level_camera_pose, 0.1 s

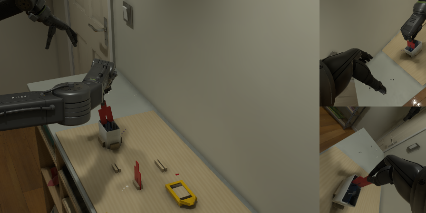R -196 734 1391, 12 98 13, -34 -9 94, 0, tips 13 32 105, 14 43 105, 6 37 54, -8 35 48, -18 35 44. L -353 582 1540, 0 100 0, -95 0 -31, 81, tips 13 10 103, 18 -89 104, 3 -90 105, -11 -90 102, -24 -88 86. Base. Camera 1767, 0 48 88, 100 -1 0
R451683598512598513466491594000t500500500i500500500m500500500r500500500l500500500 L412646635500600500405500469081t500500500i500500500m500500500r500500500l500500500 B500500500

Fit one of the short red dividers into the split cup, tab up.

R451685598512598513466491594000t501508497i501493498
